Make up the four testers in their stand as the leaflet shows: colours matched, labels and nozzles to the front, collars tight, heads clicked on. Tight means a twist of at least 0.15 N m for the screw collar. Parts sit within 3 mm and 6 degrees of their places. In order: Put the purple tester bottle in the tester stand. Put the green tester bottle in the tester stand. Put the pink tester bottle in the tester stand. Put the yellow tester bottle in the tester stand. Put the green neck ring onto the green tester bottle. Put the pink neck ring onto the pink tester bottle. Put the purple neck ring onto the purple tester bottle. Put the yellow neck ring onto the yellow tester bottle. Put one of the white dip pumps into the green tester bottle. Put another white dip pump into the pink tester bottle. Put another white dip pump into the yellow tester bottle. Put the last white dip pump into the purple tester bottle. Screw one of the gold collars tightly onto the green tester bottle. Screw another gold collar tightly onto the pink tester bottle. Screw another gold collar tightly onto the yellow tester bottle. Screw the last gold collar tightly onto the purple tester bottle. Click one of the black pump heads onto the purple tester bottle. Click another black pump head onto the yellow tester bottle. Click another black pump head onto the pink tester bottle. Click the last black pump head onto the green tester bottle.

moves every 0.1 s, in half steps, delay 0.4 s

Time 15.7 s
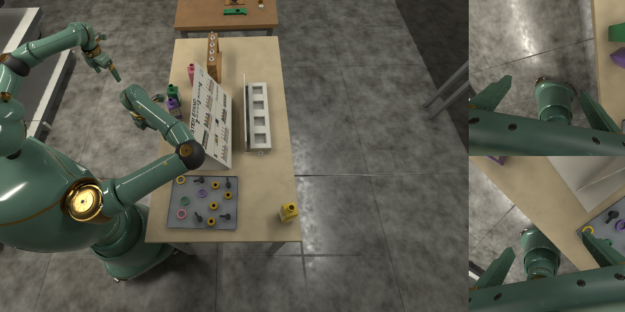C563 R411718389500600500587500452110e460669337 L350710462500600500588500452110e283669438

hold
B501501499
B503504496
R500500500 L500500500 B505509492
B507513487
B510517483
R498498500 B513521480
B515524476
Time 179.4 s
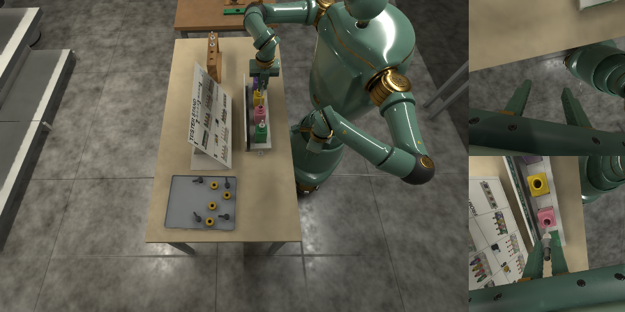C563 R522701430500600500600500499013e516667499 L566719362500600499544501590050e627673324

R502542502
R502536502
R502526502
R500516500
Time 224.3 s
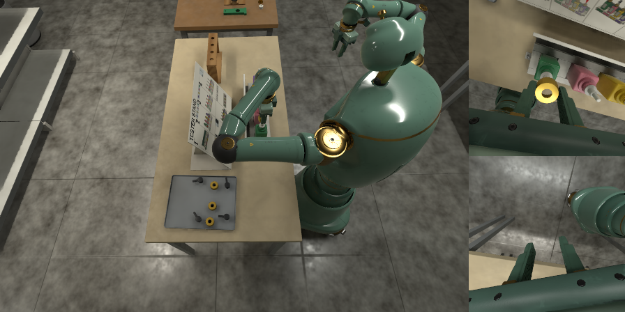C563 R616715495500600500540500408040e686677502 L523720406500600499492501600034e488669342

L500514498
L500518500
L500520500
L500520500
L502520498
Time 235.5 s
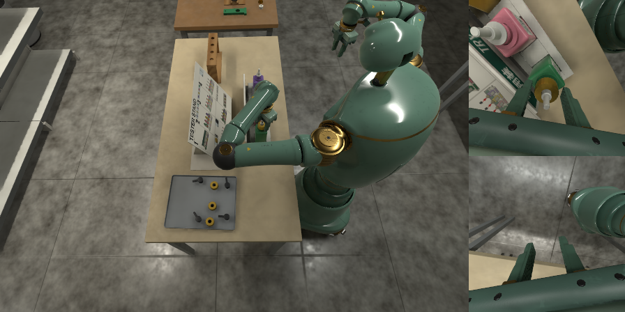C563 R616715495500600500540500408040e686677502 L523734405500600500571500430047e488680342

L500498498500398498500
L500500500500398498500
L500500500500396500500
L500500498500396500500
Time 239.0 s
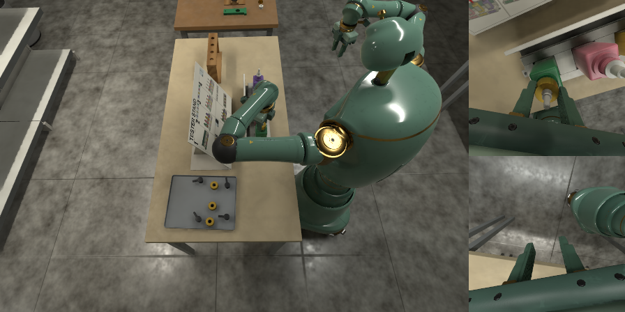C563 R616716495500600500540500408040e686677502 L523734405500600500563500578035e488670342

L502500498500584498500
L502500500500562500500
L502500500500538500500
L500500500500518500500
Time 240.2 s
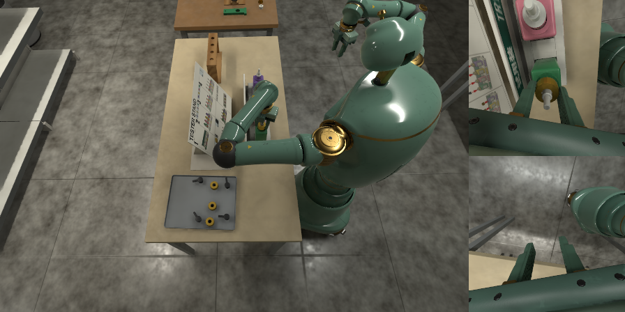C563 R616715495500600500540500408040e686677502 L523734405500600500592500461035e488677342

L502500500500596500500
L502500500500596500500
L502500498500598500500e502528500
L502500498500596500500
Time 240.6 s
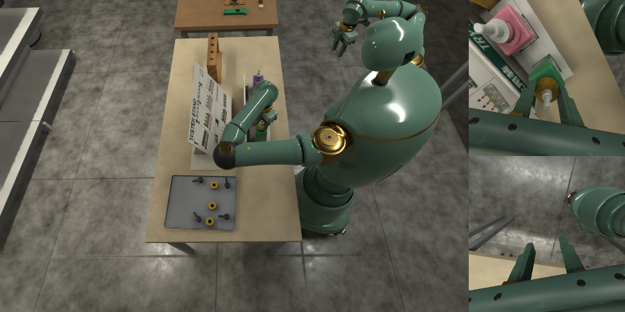C563 R616715495500600500540500408040e686677502 L523734405500600500560500420035e488680342

L500500498500592500500
L500500500500584500500
L500500500500562500500
L500500500500538500500
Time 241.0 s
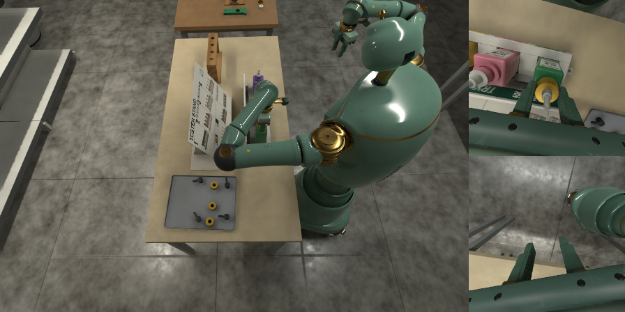C563 R616715495500600500540500408040e686677502 L523734405499600500490500401035e488685342

L500500500500518500500
hold
hold
L500500500500512500500
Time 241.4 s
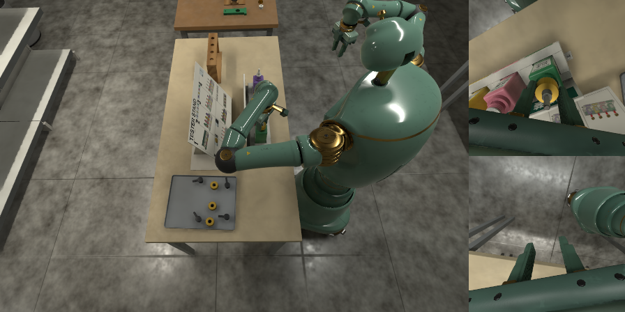C563 R616715495500600500540500408040e686677502 L523734405500600500434500425035e489689342

L500500500500530500500
L500500498500554500500
L500500498500576500500
L500500500500588500500
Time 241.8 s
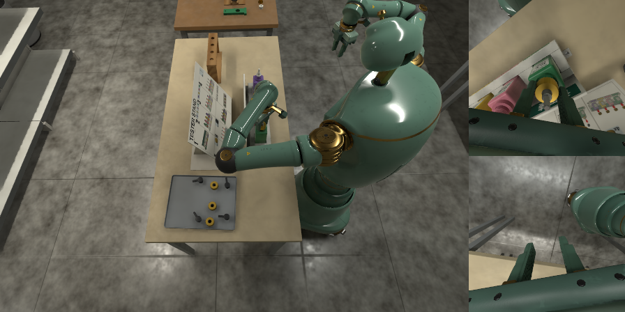C563 R616715495500600500540500408040e686677502 L522734405500600500428500430035e489689342

L500500500500594500500
L500500498500596500500e506532504
L500500498500598500500
L502500500500596500500
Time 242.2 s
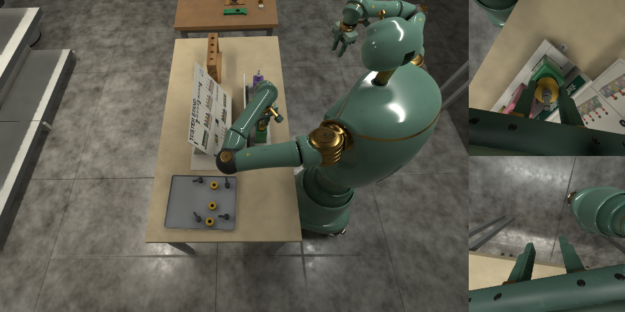C563 R616715495500600500540500408040e686677502 L522734405500600500407500463035e489691342

L502500500500596500500
L502500500500592500500
L502500500500584500500
L500500500500562500500
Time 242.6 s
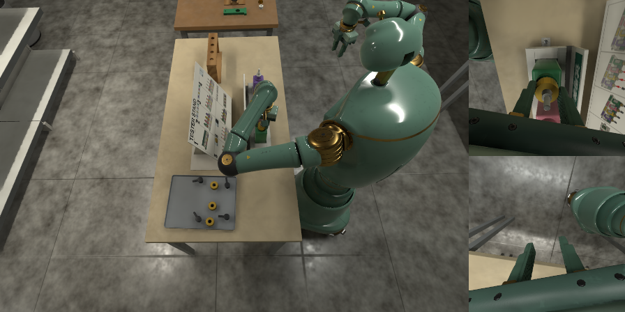C563 R616715495500600500540500408040e686677502 L522734405500600500406500535035e490698343

L500500500500538500500
L500500500500518500500
hold
L500500500500500500500
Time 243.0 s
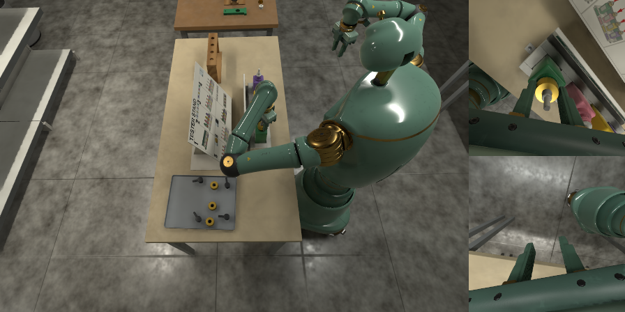C563 R616715495500600500540500408040e686677502 L523734405500600500451500587035e492702344

hold
L500500500500500500512
hold
hold
hold
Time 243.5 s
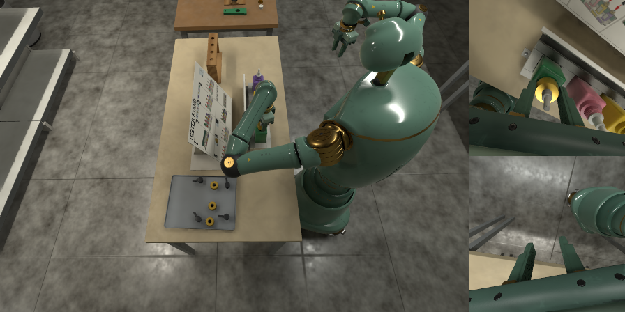C563 R616715495500600500540500408040e686677502 L523734406500600500467500594035e492704345

L502500498500498500500
L500500500500486500500e502504500
L500498500500470500500
L500498500500444500500
L500498498500420500500
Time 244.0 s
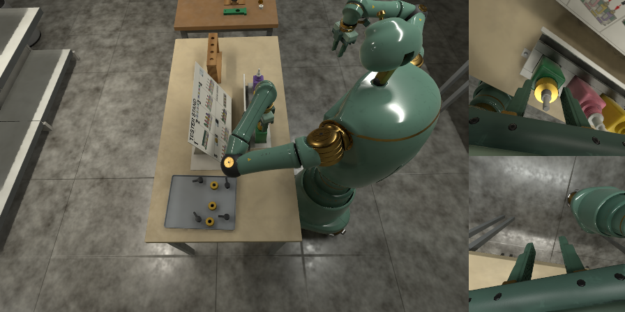C563 R616715495500600500540500408040e686677502 L523734406500600500467500594047e492704345

L502498498500406500500
L502498498500400500500
L502500500500398500500e494478496
L502500500500400500500
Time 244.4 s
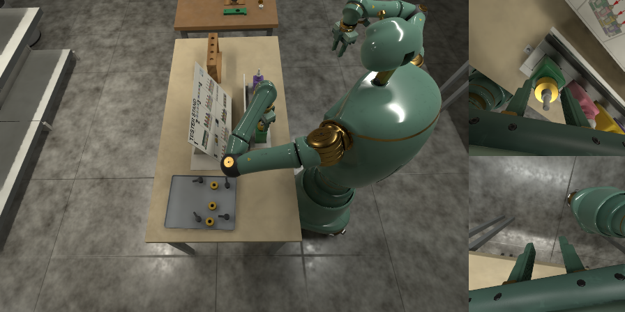C563 R616715495500600500540500408040e686677502 L522734406500600500445500583047e492702344

L500498498500398500500
L500498498500400500500
L500500498500400500500
L500500498500398500500
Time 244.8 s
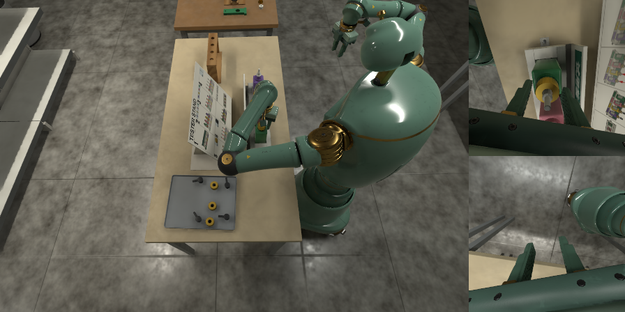C563 R616715495500600500540500408040e686677502 L523734405500600500403500524047e490696343

L500500500500398500500
L500498500500398500500e498484500
L500498500500398502500
L502500498500400500500
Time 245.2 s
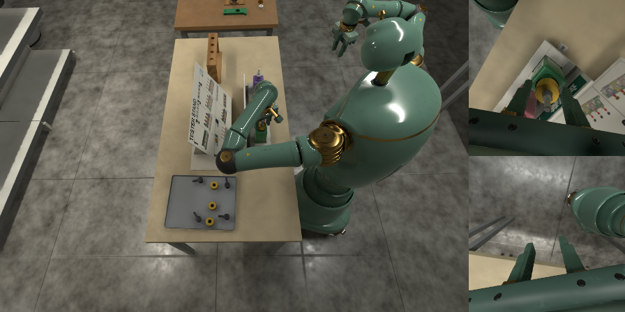C563 R616715495500600500540500408040e686677502 L523734405500600500414500449047e489690342

L502500500500400500500
L500498500500398500500
L500498500500398500500
L500500498500398500500
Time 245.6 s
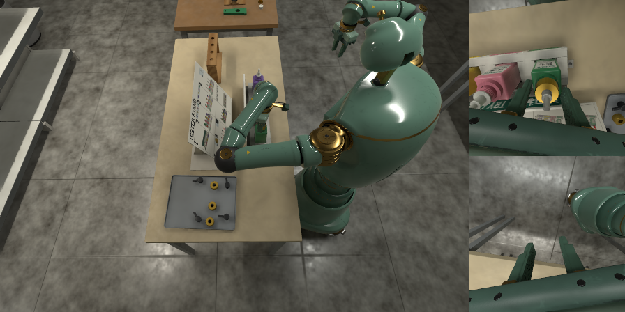C563 R616715495500600500540500408040e686677502 L523734405500600500476500403047e488686342

L500500498500400500500
L500498500500400500500
L500498500500398500500
L500498500500398500500
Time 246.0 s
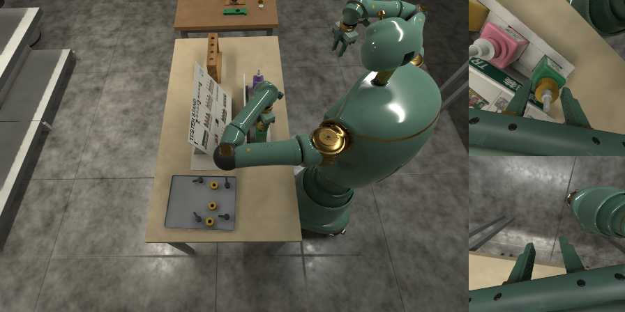C563 R616715495500600500540500408040e686677502 L523734405500600500551500414047e488681342

L500498500500398500500
L502498498500400500500
L502498498500400498500
L500498500500398500500
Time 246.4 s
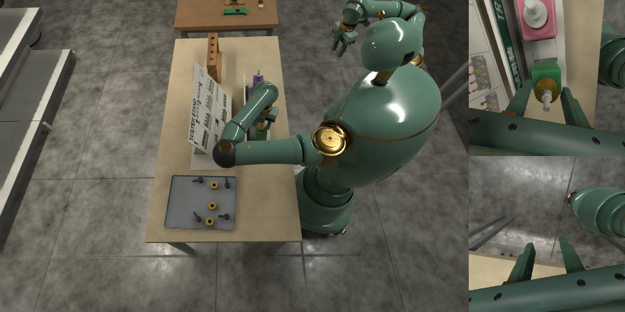C563 R616715495500600500540500408040e686677502 L523735405500600500597500475047e488676342

L500498500500398500500
L502500500502400500500
L502500498500402500500e502490502
L500498498500412500500
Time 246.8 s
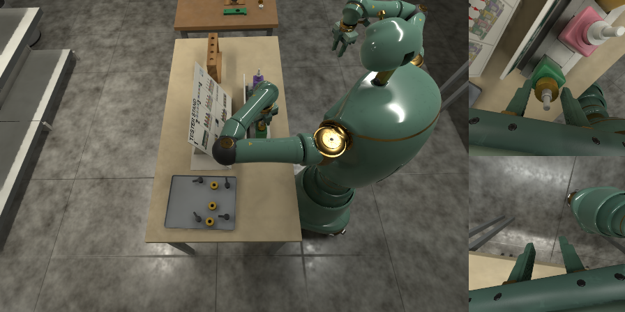C563 R616715495500600500540500408040e686677502 L523734405500600500587500550047e488672342

L500498500500434500500
L500498498500458500500
L500498498500480500500
hold
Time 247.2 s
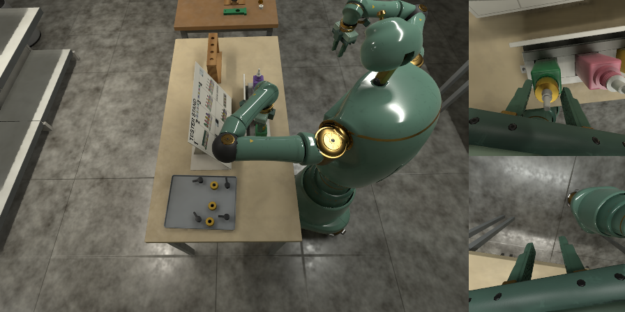C563 R616715495500600500540500408040e686677502 L523734405500600500527500596047e488668343

hold
L502500500500502500497
hold
L500500498500500500497
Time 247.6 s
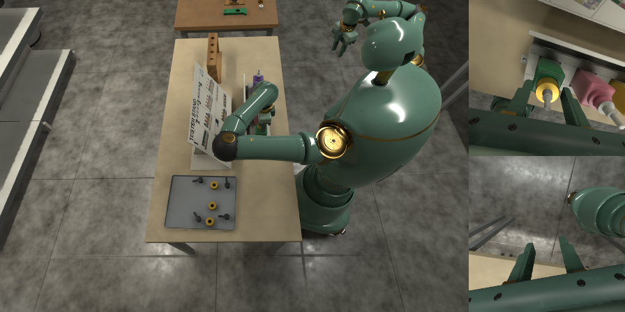C563 R616715495500600500540500408040e686677502 L523734405500600500492500600047e489666342

hold
L500498500500500500497
hold
L502500500500500500497
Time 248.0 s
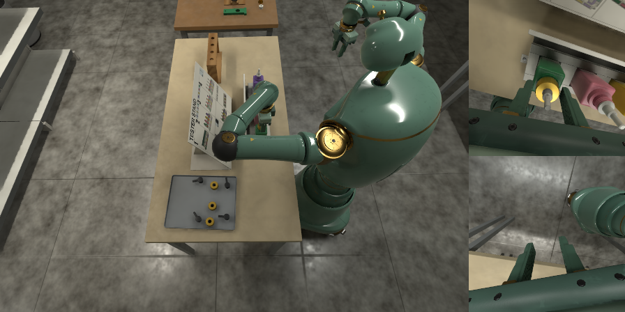C563 R616715495500600500540500408040e686677502 L523734405500600500492500600044e489666343

hold
L500500498500500500497
hold
hold
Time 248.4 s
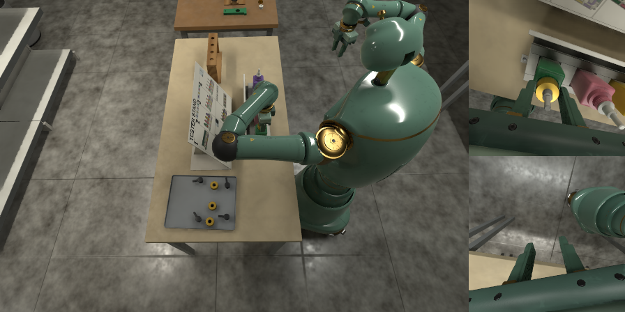C563 R616715495500600500540500408040e686677502 L523734405500600500492500600039e489666343

hold
hold
hold
hold
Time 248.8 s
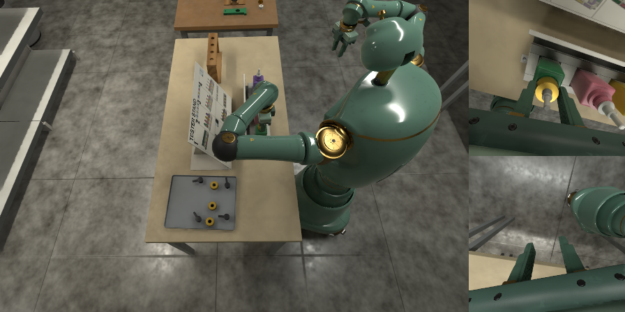C563 R616715495500600500540500408040e686677502 L523734405500600500492500600035e489667343

hold
L500500498500512500500
L500500498500530500500
L500500500500552500500
L500502500500572500500
L500502500500584500500
L500500500500588500500
L500500500500588500500
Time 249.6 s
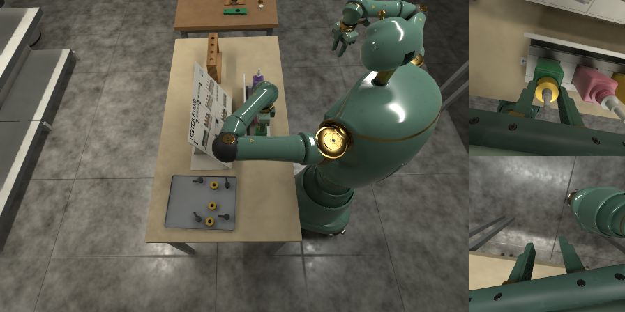C563 R616715495500600500540500408040e686677502 L523734405500600500508500600035e489667342

L500500498500582500500
L500500498500562500500
L500500498500538500500
L500500500500518500500
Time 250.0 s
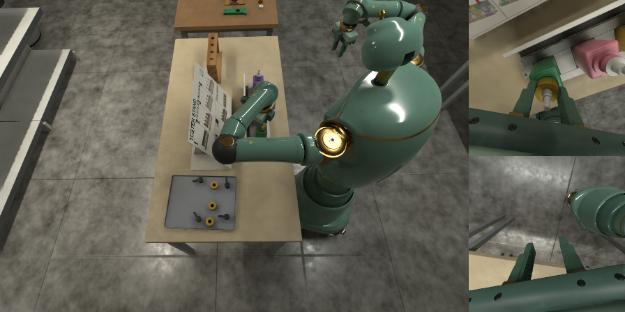C563 R616715495500600500540500408040e686677502 L523734405500600500566500576035e488670342

hold
hold
L502500498500514500500
L502500498500530500500
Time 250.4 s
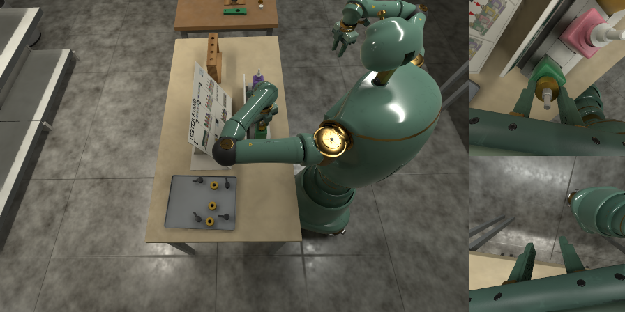C563 R616715495500600500540500408040e686677502 L523734405500600500590500544035e488673342

L500500500500552500500
L500500500500572500500
L500500500502584500500
L500500500502590500500
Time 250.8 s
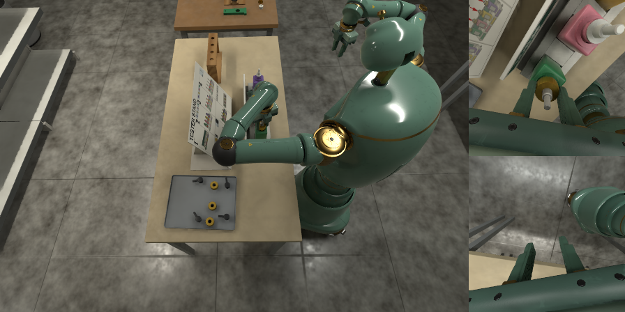C563 R616715495500600500540500408040e686677502 L523734405500600500593500536035e488673342

L502500498500588500500
L502500498500580500500
L502500500500562500500
L502500500500540500500
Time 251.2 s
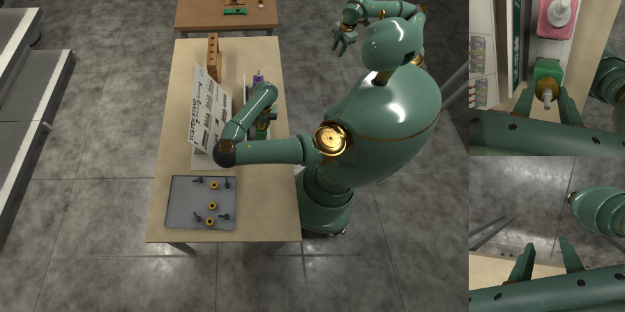C563 R616715495500600500540500408040e686677502 L523734405500600500598500482035e488676341

L500500498500520500500
hold
hold
L502500500500500500494
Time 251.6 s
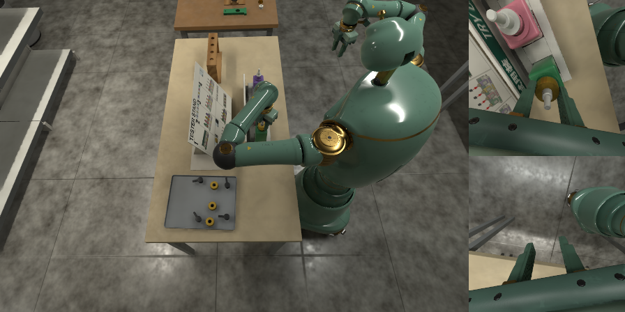C563 R616715495500600500540500408040e686677502 L523734405500600500576500435035e488679341

hold
hold
hold
L500500500500502500500
L502500500500506500500
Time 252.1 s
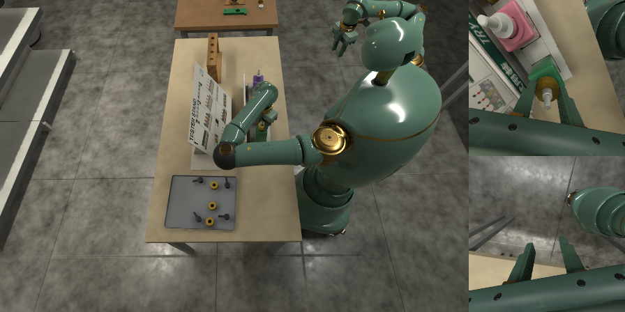C563 R616715495500600500540500408040e686677502 L523734405500600500572500431035e488679341

L502502500500512500500
L502502500500518500500
L502500500500522500500
L500500498500524500500
L500500498500522500500
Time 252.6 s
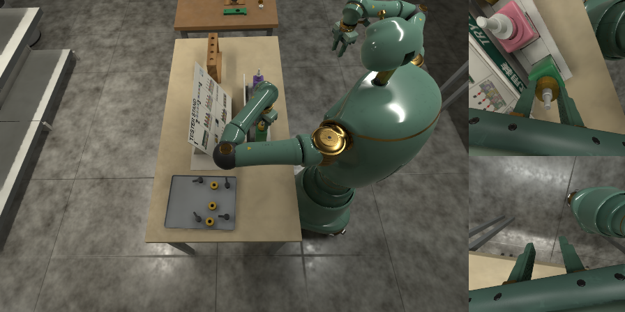C563 R616715495500600500540500408040e686677502 L523734405500600500571500430035e488679342

L502500498500520500500
L502500498500516500500
L502500498500512498500
hold
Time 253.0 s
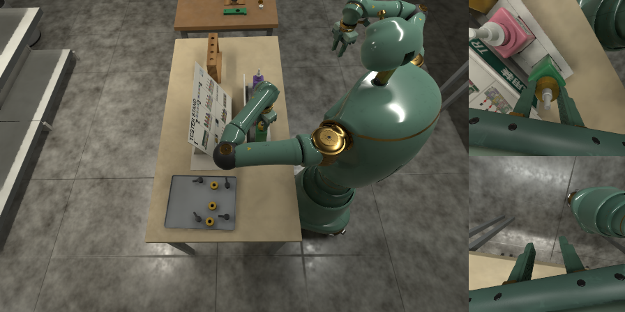C563 R616715495500600500540500408040e686677502 L523734405500600500560500420035e488680342

hold
L502502500500500500500
L502502500500498500500
L502502500500496500500
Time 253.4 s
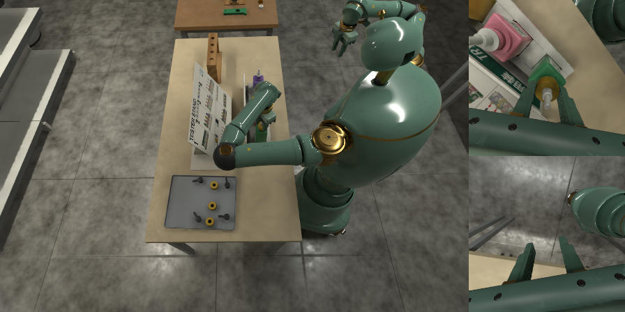C563 R616715495500600500540500408040e686677502 L523734405500600500553500415035e488680341

L502502500500494500515
L500502500500496500513
L500502500
hold
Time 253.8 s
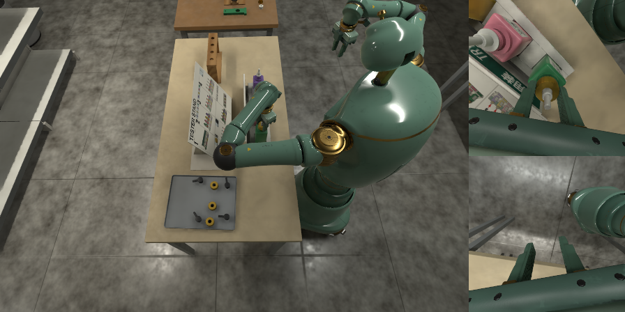C563 R616715495500600500540500408040e686677502 L523734405500600500554500416035e488680341

hold
hold
L500486498
L500468498
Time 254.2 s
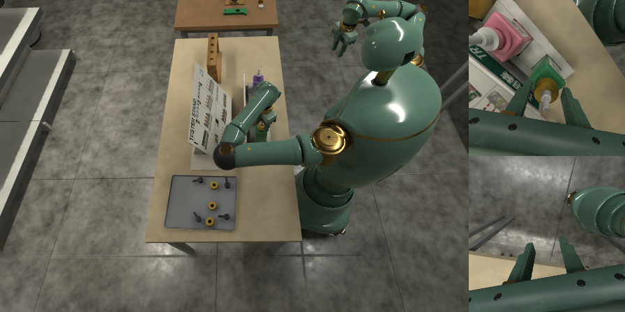C563 R616715495500600500540500408040e686677502 L523735405500600500556500417048e488680342

L498440498
L496420498500498500500
L486426490500488500500
L474446479498478498500
L467472469498472498500
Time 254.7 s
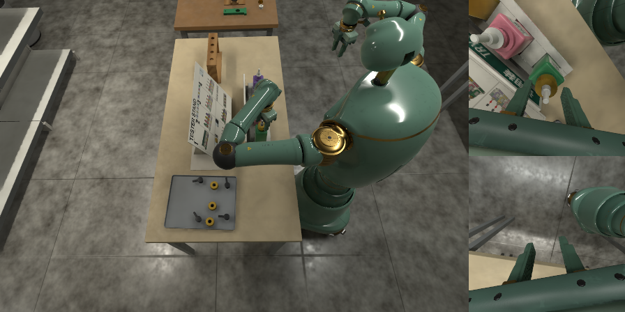C563 R616715495500600500540500408040e686677502 L523730404500600500556500417048e488678341

L463494461500468500500
L461504459500464500500
L459504461500464500500
L457504459498464502500
